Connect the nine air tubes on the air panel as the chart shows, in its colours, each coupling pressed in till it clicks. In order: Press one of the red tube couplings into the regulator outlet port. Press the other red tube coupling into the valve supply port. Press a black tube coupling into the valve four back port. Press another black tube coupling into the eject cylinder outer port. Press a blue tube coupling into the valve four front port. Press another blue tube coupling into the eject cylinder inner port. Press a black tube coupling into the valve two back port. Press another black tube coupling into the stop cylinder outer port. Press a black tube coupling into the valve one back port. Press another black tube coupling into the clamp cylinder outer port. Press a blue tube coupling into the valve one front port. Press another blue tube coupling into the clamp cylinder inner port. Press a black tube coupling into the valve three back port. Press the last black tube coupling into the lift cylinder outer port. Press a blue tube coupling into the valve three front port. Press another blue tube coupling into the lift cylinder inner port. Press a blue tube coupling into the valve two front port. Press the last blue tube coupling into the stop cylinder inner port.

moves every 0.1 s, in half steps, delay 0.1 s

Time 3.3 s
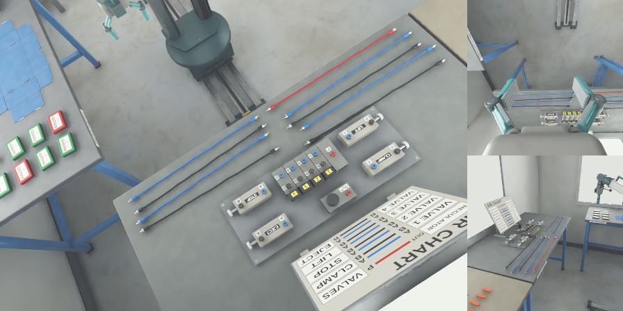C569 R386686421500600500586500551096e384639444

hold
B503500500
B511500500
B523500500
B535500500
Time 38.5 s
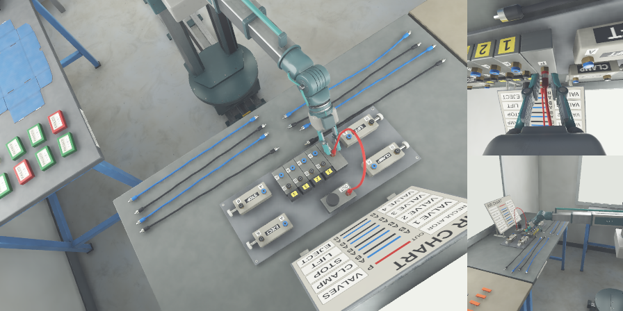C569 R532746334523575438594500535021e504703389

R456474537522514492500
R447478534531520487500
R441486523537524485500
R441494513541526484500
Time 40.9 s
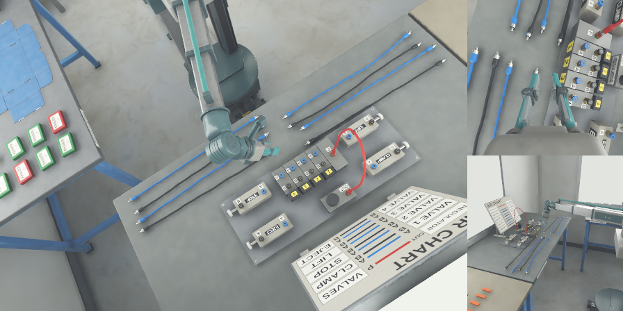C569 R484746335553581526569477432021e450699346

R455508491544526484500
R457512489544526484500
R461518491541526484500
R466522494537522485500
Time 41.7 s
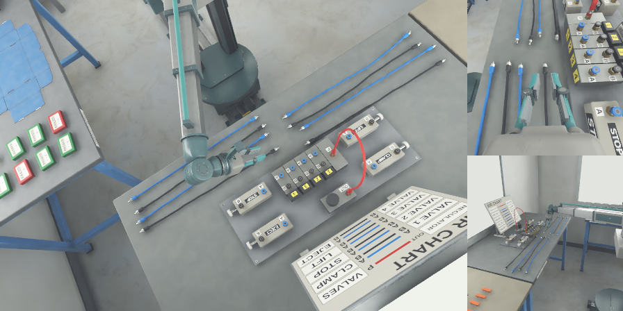C569 R473751333571559539549499413021e431715336

hold
hold
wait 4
R500502500
hold
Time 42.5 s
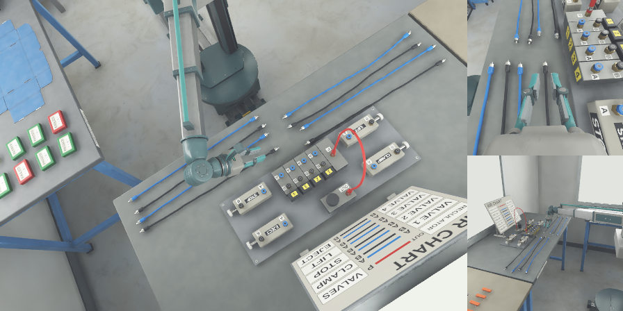C569 R473752334572557539548500412021e430717336

hold
R507502502
R514504507
R529510515500498500500
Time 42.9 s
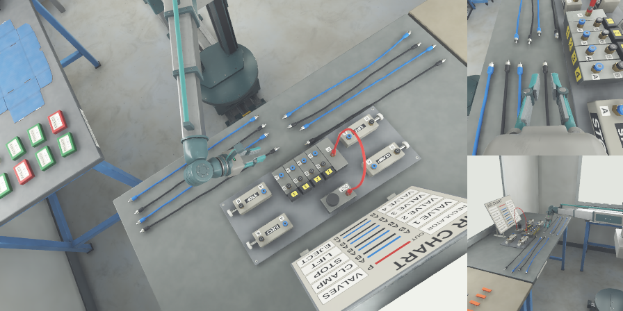C569 R474753334572557539548500412021e430717336

R542518522
R549526527
R552532527500498500500
R542534522
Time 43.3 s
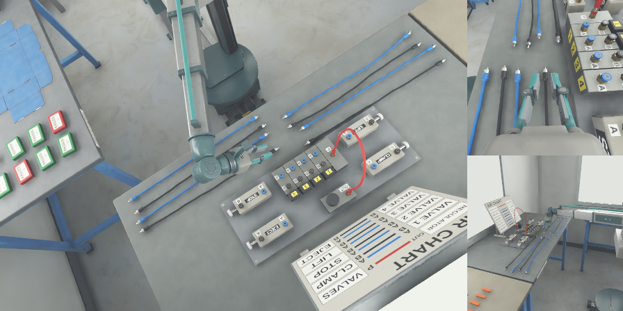C569 R480756337572557540549500413021e435719338

R529534515500498500500
R516530510
R510522505
R504514502
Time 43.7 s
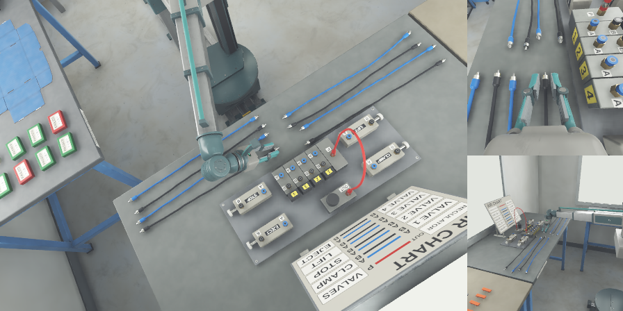C569 R484761339571557540549500413021e440724341

hold
R500504500500500500490
R500504500500500500490
R500504500500500500490
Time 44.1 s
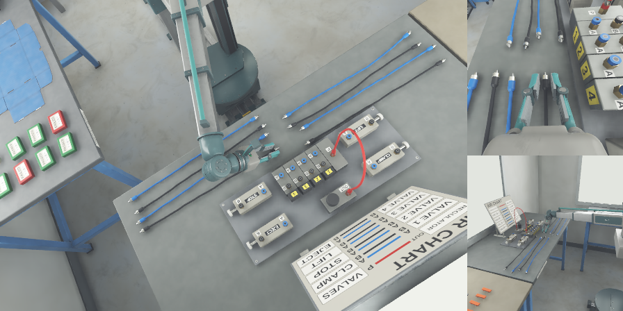C569 R484761340571557541549500413021e440725341

R502506499500500500490
R502504499500500500494
R502504499500500500494
R502504499500500500494
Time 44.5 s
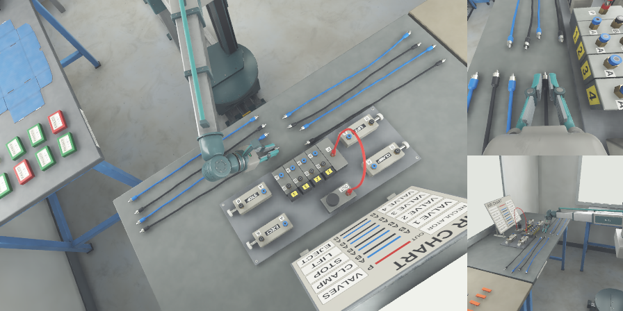C569 R484761340571557541550500413012e440725341

hold
hold
R502496499498500501500
R502488499
R503470495493496504500
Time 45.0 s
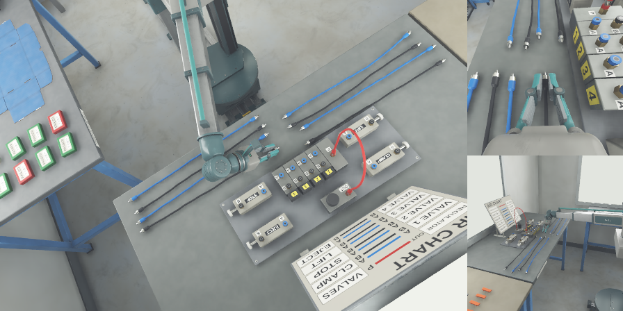C569 R485761340571557541550500413012e440725341

R504454492487492506500
R505448488479486510500
R507454484473482512500
R509462479469480513500
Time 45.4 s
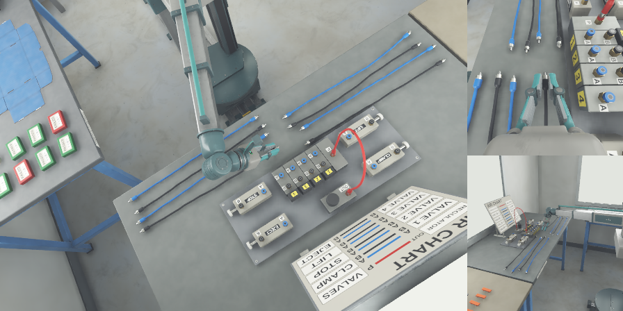C569 R485755338568562539553495416012e442718340

R509470477465478514500
R509478477463476515500
R509482477463476515500
R508486478465476514500
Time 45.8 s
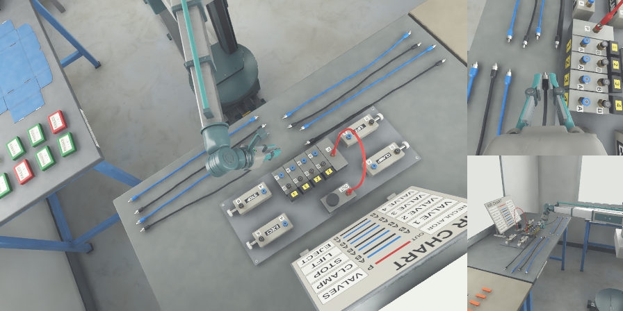C569 R487750335558574534564485424012e448708340

R507486481466480513500
R507492486477486509500
hold
R502498496494496502500
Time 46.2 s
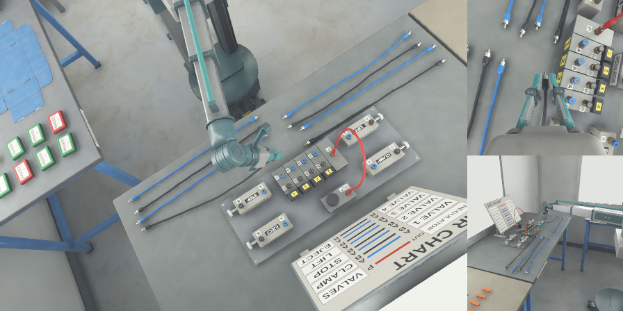C569 R488749332550582527572478434012e453702341

hold
hold
hold
R500496494490494503500
R504492489479486510500
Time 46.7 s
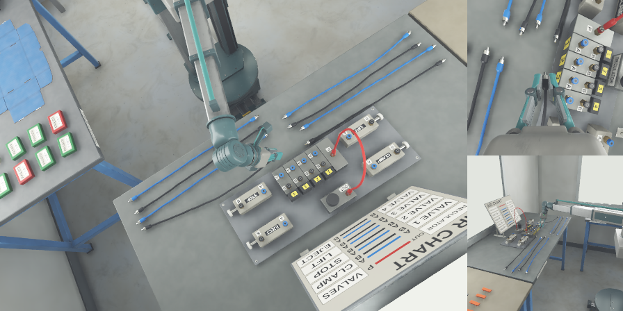C569 R488748332549583527573477436012e454701341

R507488484469480513500
R509486482463476515500
R507486481462474517500
R507486481460474518500
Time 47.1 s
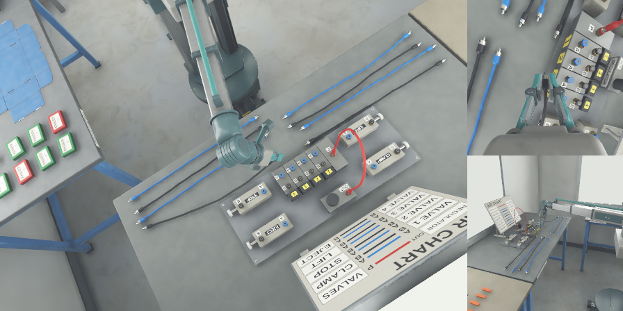C569 R489747330543588519579473445012e458697343

R506486479460474518500
R507486481459474516500
R507486481459474516500
R507486481459474516500
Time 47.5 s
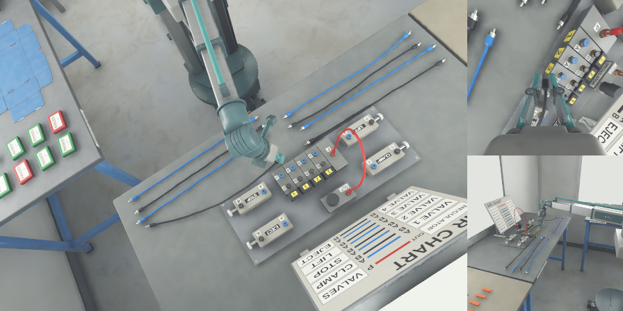C569 R490745327533594505588471463012e464692347

R507484481460474518500
R509484479460474518500
R508484478460474518500
R509484479460474518500
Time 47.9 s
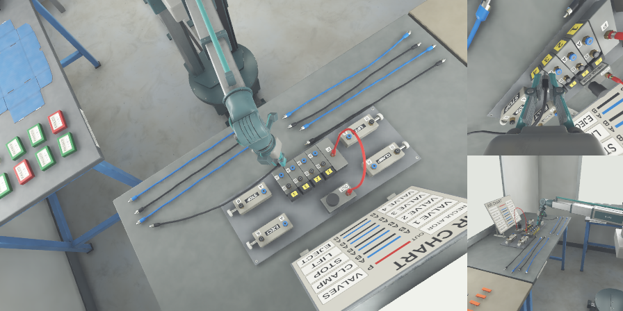C569 R491743324525596489595473482012e469689354

R509482479460472518500
R509482479460472518500
R508482478460472518500
R509484477459474516500
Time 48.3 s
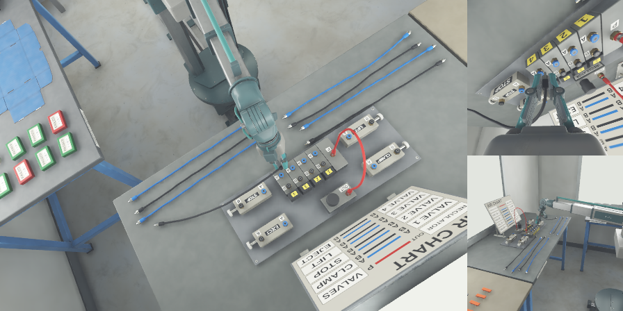C569 R492740320519594472598481501012e472688360

R514488473459474516500
R514494467462474517500
R516508460466478516500
R515520456472482513500
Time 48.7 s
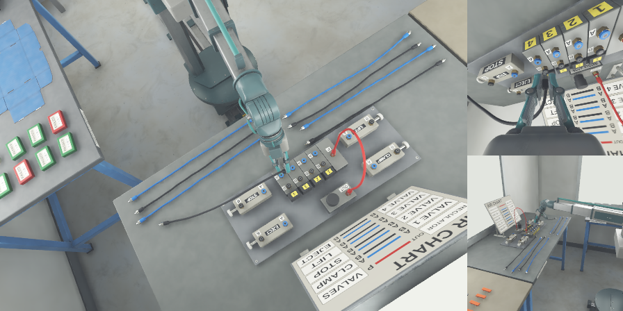C569 R494738316516588455598491518012e475690365

R513526460481488508500
R510524468488492505500
R504516481
R502508490
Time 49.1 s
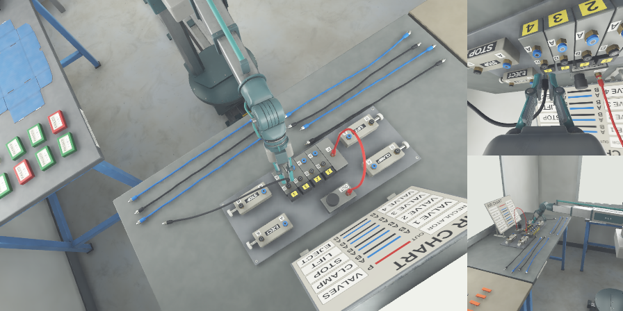C569 R496741310515582446596500527012e477695364

hold
hold
hold
hold
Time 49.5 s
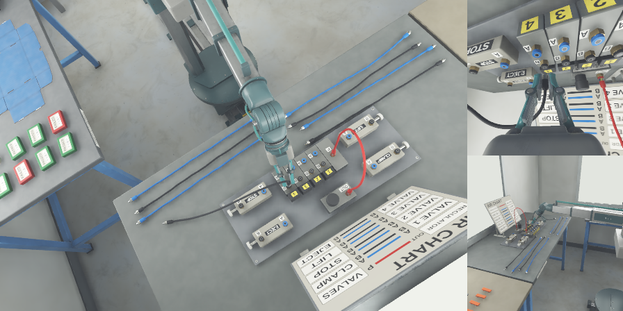C569 R496742309516582445596500527012e478696363

hold
hold
hold
hold
R500506500
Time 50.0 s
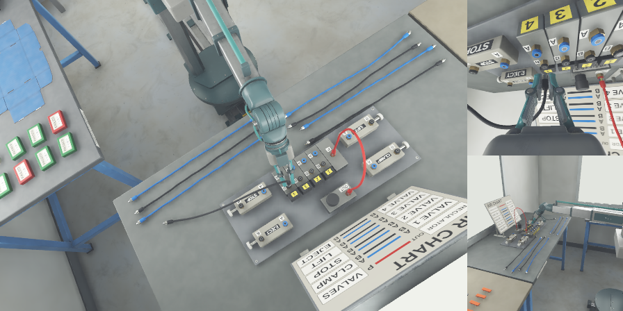C569 R496742309516582445596500527012e478696363

R500512500
R500518500
R500520500
R499522498
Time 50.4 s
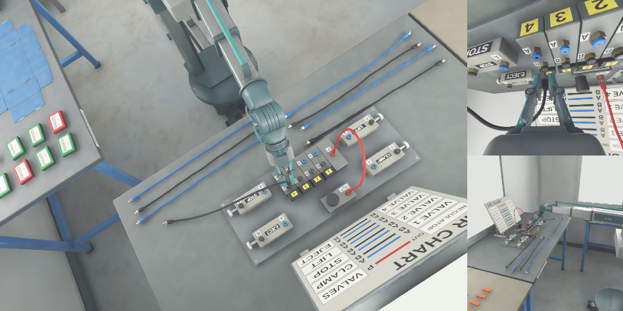C569 R496744309516582445596500527012e478697363

R499526498
R500528497
R502532496
hold
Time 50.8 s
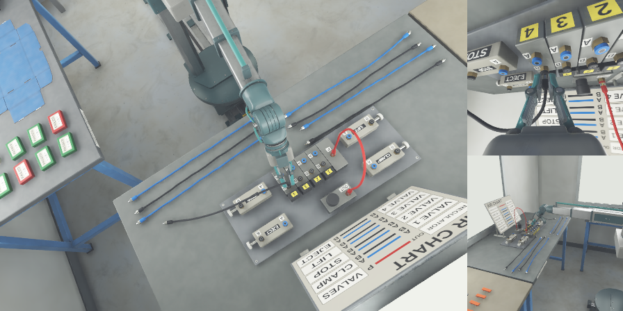C569 R496746309516581444596500527012e477700363

hold
R500510497
R502504499
R500500500
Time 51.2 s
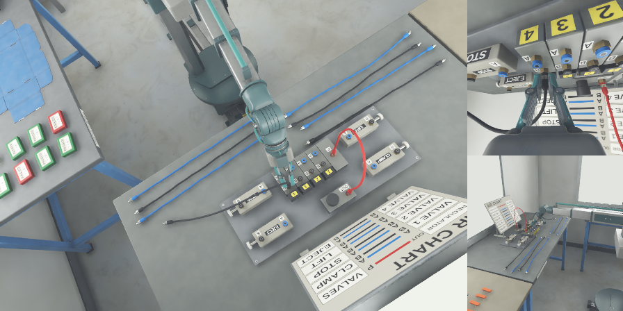C569 R496747309516581444596500527012e477701364

R500498500
R500496500
hold
hold
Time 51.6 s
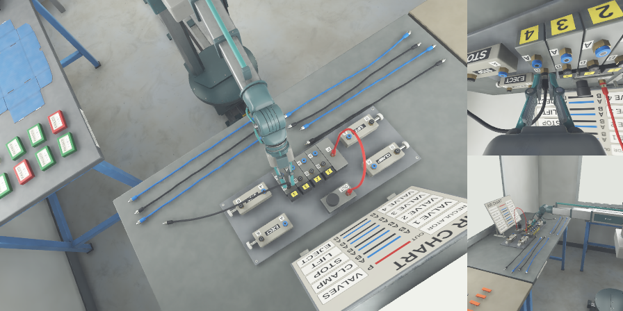C569 R496747309516582445596500527012e477700363

hold
hold
hold
hold
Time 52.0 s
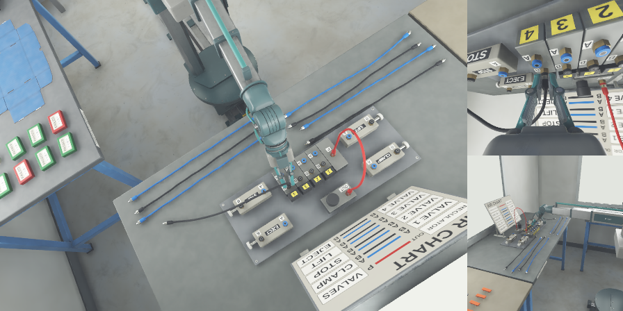C569 R496747309516582445596500527012e478700363

R500498500500500500514
R500498500500500500509
hold
hold
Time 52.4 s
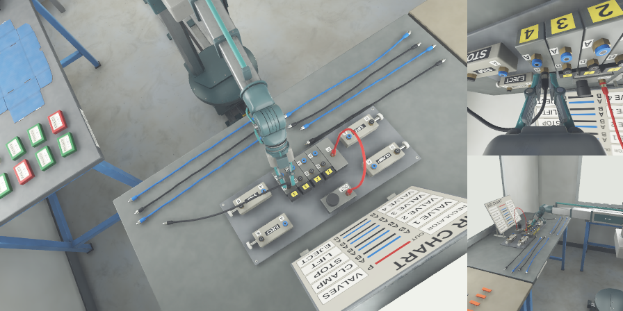C569 R496747309516582445596500527018e478700363

hold
R498496507
R494490515
R479478528502496506500
R463470539508490512500
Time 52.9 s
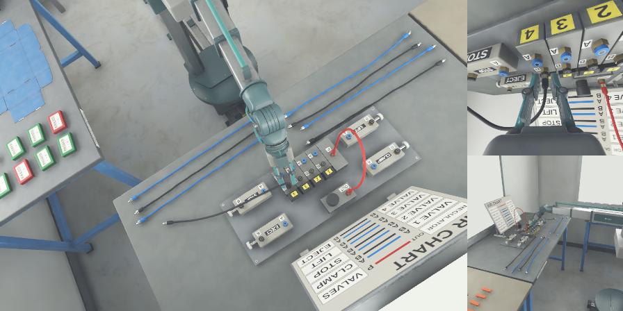C569 R496746309516582445596500527021e477699364

R443468538512484521500
R428472529519478529500
R419480513521474534500
R416490500524470537500
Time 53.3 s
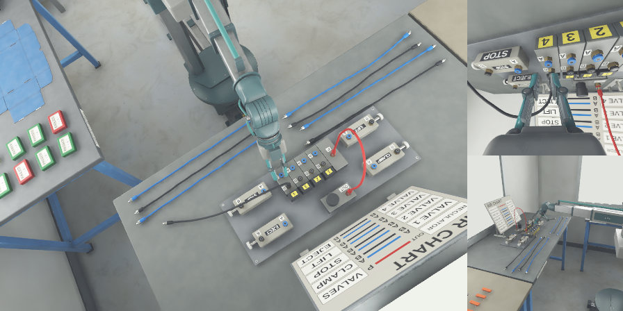C569 R489742315512586450594507534021e473694366

R417496489524470537500
R416498484525470539500
R415500480525470539500
R417500479527470538500
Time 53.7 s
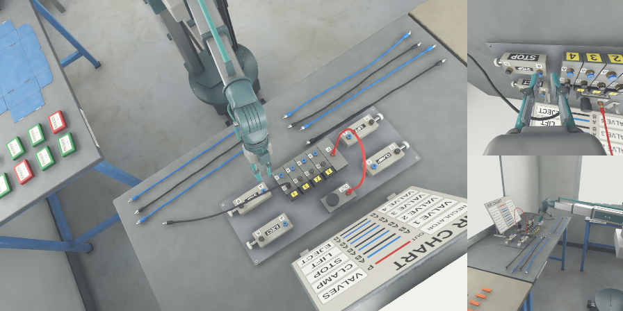C569 R476740314501593462584520550021e467689359

R415502477527470538500
R414502476527470538500
R413502474525470539500
R411502473525470539500
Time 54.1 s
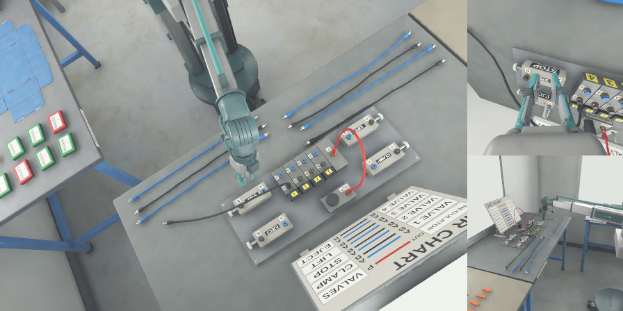C569 R463741311487596474570527566021e463688349

R412502470525470539500
R413502469527470538500
R413502466527470538500
R413504466527470538500
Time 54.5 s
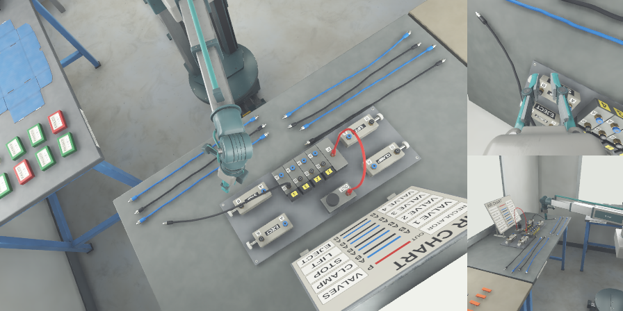C569 R450741306471594483552530580021e460689340

R414506463525470539500
R417506460525470539500
R420508458527470538500
R421512457527472538500
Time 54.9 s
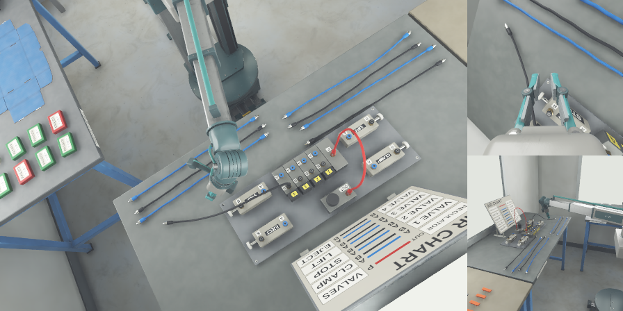C569 R436742301454588490532527591021e456692331

R422514454527472538500
R425516451527470538500
R426518450527470538500
R428524449527470538500
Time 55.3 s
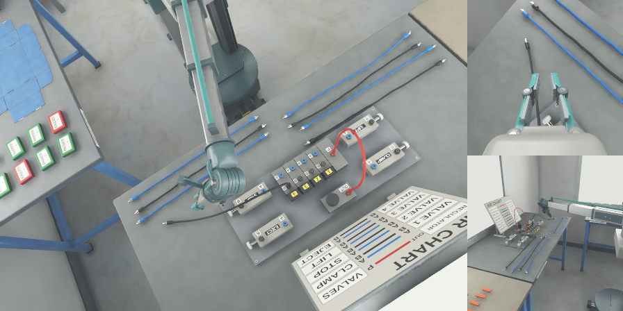C569 R424744293439579494513518597021e454699322

R429530450525472536500
R431536456521476532500
R445538466518482524500
R461534478510488515500
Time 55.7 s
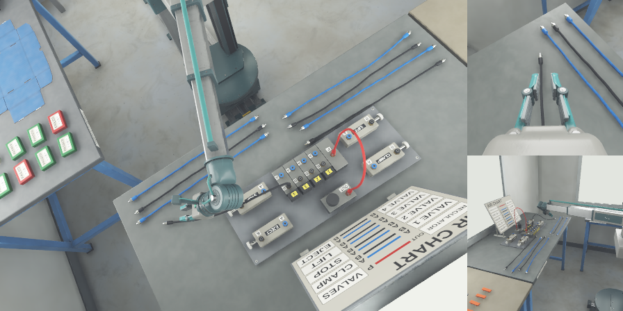C569 R413748286426567493496505600021e451709314

R477526488505492509500
hold
hold
hold
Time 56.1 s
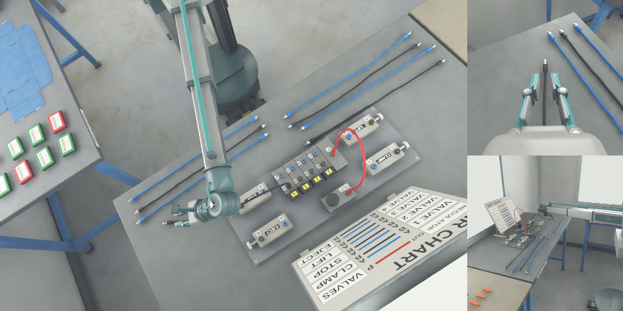C569 R408752283422562492490500599021e448715312

hold
R494502500
R486504499
R469510497500502500500
R452516496
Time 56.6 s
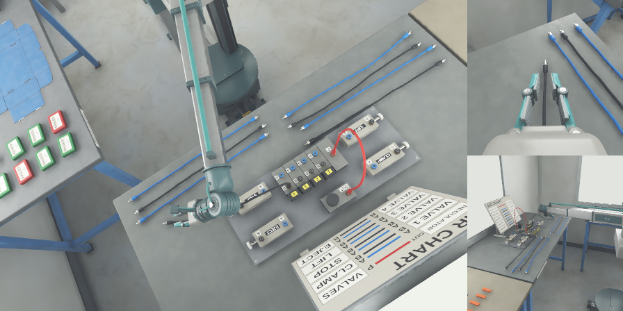C569 R407753283422562492490500599021e448716312

R444524495
R444532495
R455534496
R466534497
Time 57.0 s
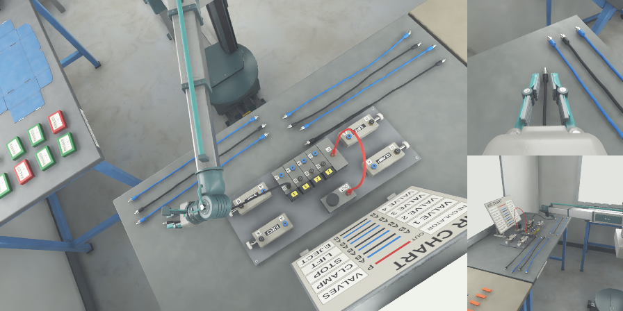C569 R400756282422562492491500600021e441718311

R480528498
R492522499
R497514500
hold
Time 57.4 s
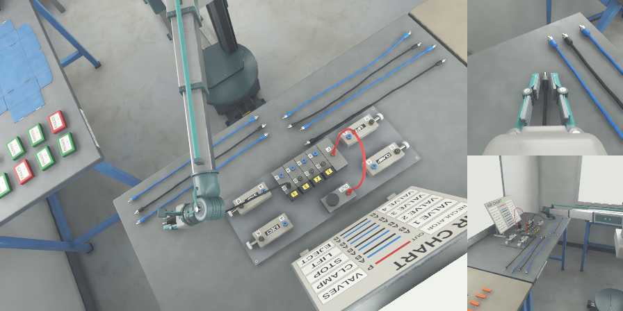C569 R395761282422562492491500600021e437723311

hold
R500504500500500500490
R500504500500500500490
R500504500500500500490
